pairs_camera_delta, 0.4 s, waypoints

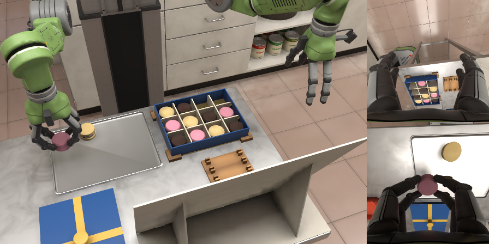R -300 41 850, -1 67 74, 95 -23 22, 23, tips 19 -20 145, 18 19 145, -18 19 145, -18 -20 145. L 316 -110 902, -1 66 75, 16 74 -66, 126, tips 19 73 147, 18 -74 146, -18 -74 146, -18 74 146. Base. Camera 1630, 1 -67 -75

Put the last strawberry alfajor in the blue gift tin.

R: position x=+135 y=-55 z=+55 grip=-15 thumb thumb_x=-1 thumb_y=+12 thumb_z=-5 index index_x=+0 index_y=-19 index_z=-8 middle middle_x=+0 middle_y=-19 middle_z=-8 ring ring_x=+0 ring_y=+20 ring_z=-8 | L: position x=+0 y=+0 z=+0 index index_x=+0 index_y=+0 index_z=+0 middle middle_x=+0 middle_y=+0 middle_z=+0 ring ring_x=+0 ring_y=+0 ring_z=+0 | base forward=+0 left=+0 turn_left=+0.0
